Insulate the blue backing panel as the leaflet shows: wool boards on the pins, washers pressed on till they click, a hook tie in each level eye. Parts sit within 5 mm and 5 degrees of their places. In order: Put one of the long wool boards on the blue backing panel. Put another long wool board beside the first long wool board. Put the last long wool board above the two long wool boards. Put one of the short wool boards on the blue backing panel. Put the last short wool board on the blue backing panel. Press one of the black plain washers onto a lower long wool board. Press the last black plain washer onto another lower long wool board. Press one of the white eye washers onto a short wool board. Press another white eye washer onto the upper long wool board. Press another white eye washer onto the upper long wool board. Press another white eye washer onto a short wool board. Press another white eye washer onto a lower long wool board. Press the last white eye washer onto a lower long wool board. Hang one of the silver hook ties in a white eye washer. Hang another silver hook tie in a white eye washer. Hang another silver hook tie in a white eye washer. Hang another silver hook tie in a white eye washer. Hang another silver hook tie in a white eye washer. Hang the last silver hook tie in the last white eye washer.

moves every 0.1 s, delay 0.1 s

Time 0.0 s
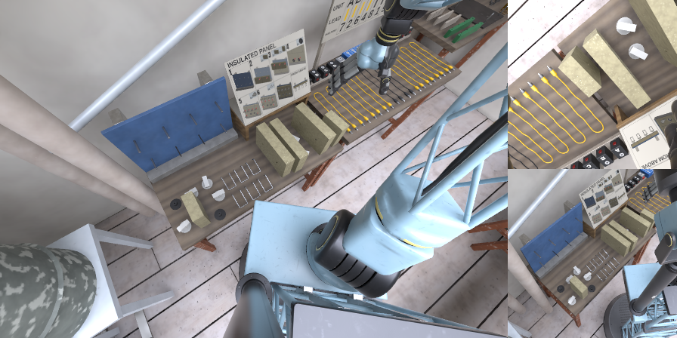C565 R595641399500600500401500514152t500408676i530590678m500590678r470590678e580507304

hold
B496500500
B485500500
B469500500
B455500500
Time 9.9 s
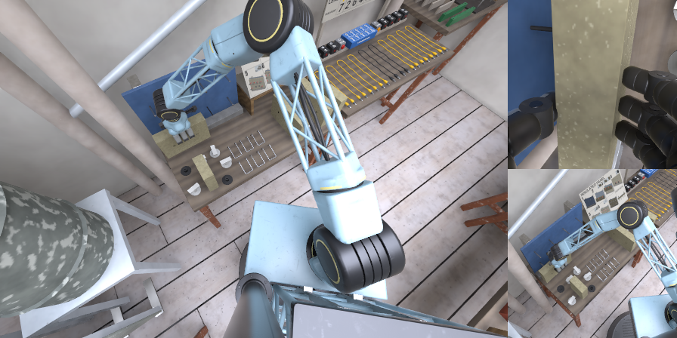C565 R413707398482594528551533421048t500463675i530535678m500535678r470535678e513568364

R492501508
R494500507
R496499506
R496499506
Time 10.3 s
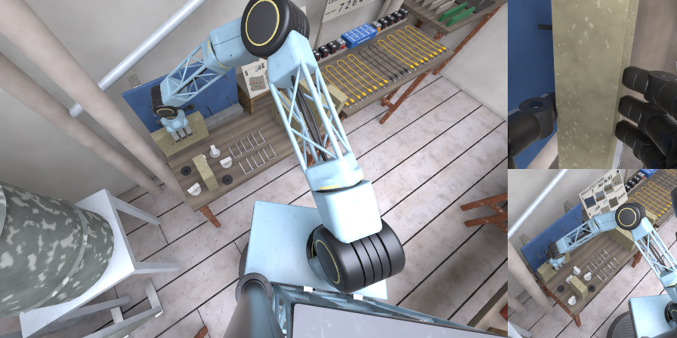C565 R410707401483595527552532421048t500463675i530535678m500535678r470535678e512571365

hold
hold
hold
hold
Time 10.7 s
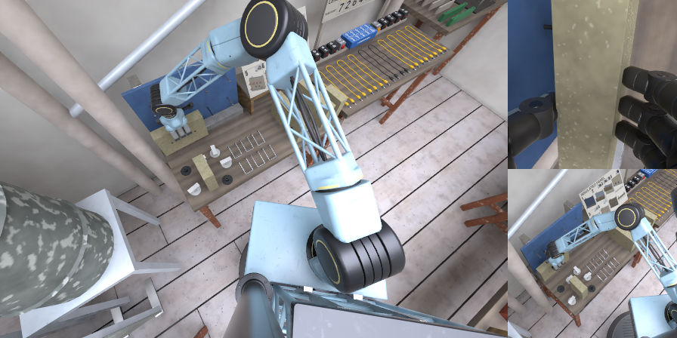C565 R409707402483595527552532421048t500463675i530535678m500535678r470535678e511572366

R500499500
R499499502
R497499506
R495499509
R494499510e499510504
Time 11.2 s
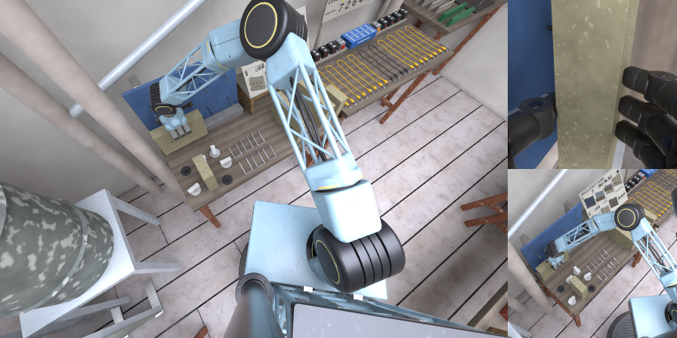C565 R409707404483595527552532421048t500463675i530535678m500535678r470535678e511573366

R493499509
R494500509
R495499508
hold
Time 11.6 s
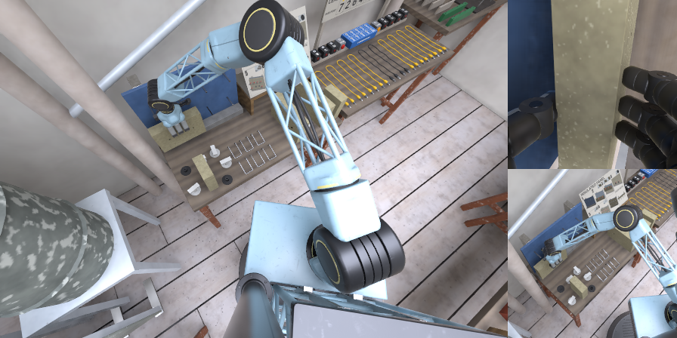C565 R406707408483595527552532421048t500463675i530535678m500535678r470535678e511576367

hold
hold
R500499500500500500500
hold
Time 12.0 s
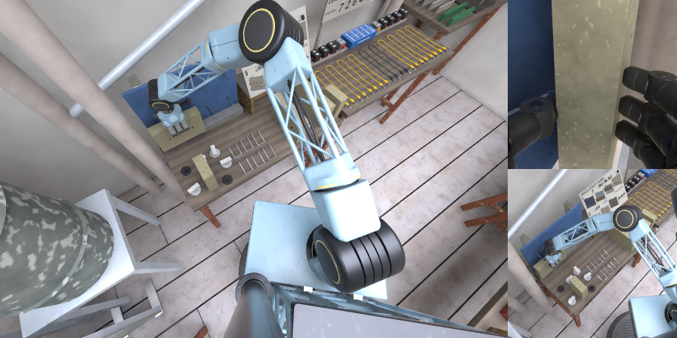C565 R406707408482594528552533421048t500463675i530535678m500535678r470535678e510576367

hold
hold
R500499500500500500500
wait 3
R501500500t500511498i500492498m500492498r500492498
Rt500503500i500498500m500498500r500498500
Rt500499500i500501500m500501500r500501500
hold
R500500500i500501500m500501500r500501500
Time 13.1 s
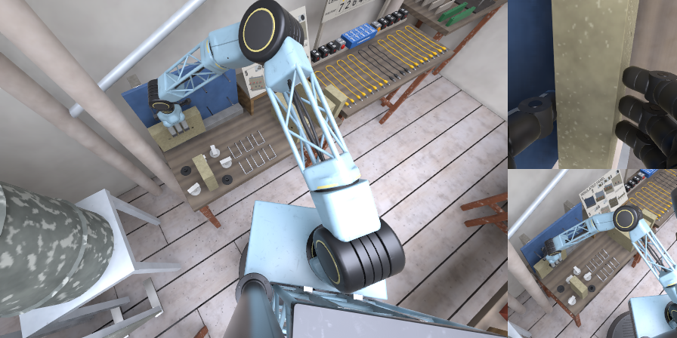C565 R406707408482594528552533421051t500462676i530536678m500536678r470536678e510576367

Rt500499500i500501500m500501500r500501500
Rt500498500i500502500m500503500r500503500
Rt500497500i500503500
Ri500502500
Ri500501500
Rt500497499
Rm500499500
hold
Rr500499500
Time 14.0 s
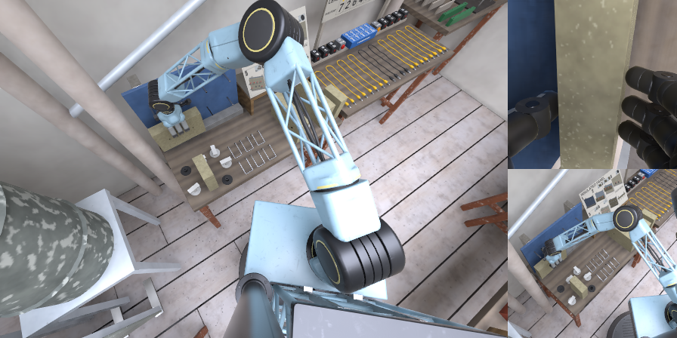C565 R406707408482594528551533421056t500460675i530539678m500539678r470539678e510576367

Rt500497500
hold
R499492501
R499481501499500499500
R501474499
R503476496500500500500
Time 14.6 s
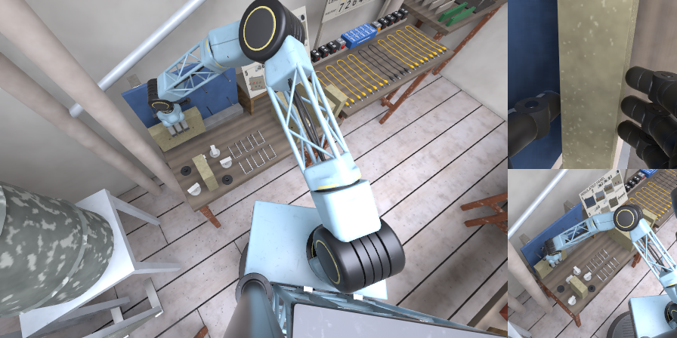C565 R406705408482594528552533421056t500459675i530539678m500538678r470539678e511574366

R509485487501500501500
R515493477502500502500t500501501m500501500r500501500
R522499466504500503500t500501501e508470486
R527501460505500503500e505466482
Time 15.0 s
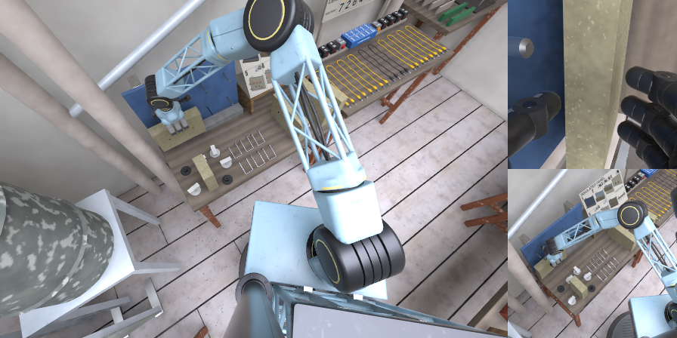C565 R409698403481593530551536422058t500457675i530539678m500538678r470539678e514565363

R526505461505500503500e501470482
R520508468505500503500m500499500r500499500e497480486
R513517480504500502500t500503500i500496500m500496500r500496500
R507524491503500502500t500505500i500495500m500495500r500495500
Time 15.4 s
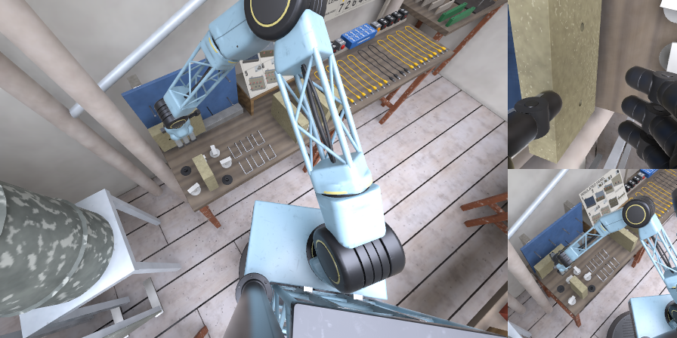C565 R418699389476590537549544425057t500458676i530539678m500539678r470539678e514554357

R501535499503500502500i500495500m500495500r500495500
R497545506504500502500t500501500i500499500m500499500r500499500
R494551509504500502500t500506499i500497499m500497499r500497499e489549523
R493551510504500503500t500501500i500499500m500499500r500499500
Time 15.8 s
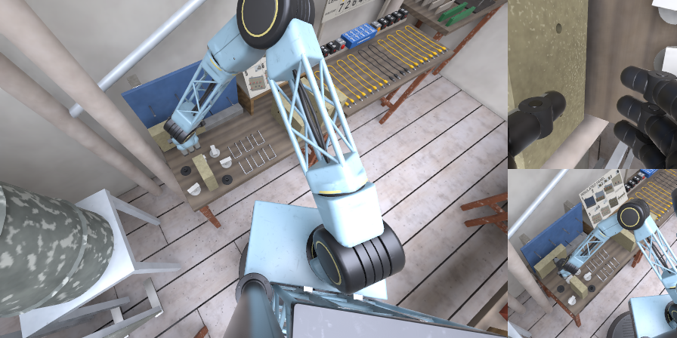C565 R419713387474587541548549427049t500462676i530534678m500534678r470534678e510562360

R494543511504500503500t500504500i500498500m500498500r500498500
R492533512t500508498i500495499m500495499r500495499
R490520514502500501500t500500501i500501500m500501500r500501500
R489511517501500501500i500501500m500501500r500501500
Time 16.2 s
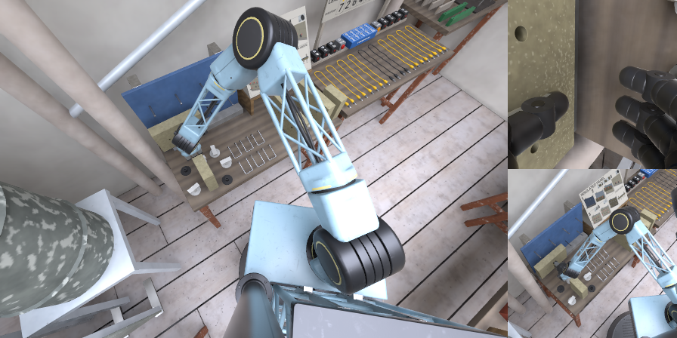C565 R416731392471585545546553429043t500466675i530532678m500532678r470532678e506580367

R490505517t500496501
R491502515
R492501511
R494501510
